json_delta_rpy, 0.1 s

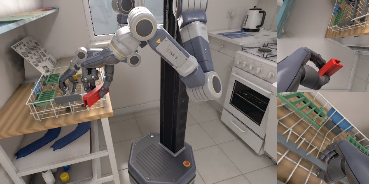R 435 -345 850, 0 0 -100, 92 -39 0, 26, tips 14 26 124, 20 67 125, 4 68 125, -13 68 122, -28 68 109. L 478 190 1080, 35 8 -93, -48 87 -11, 15, tips 16 -31 124, 24 -60 126, 7 -61 125, -10 -43 56, -22 -41 51. Base. Camera 648 627 1328, -52 -69 -50, -78 62 -6

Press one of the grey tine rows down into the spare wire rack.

{"right": {"position": {"x": 0.2, "y": 0.6, "z": 0.3}, "grip": 0.31}, "left": {"grip": 0.00}}
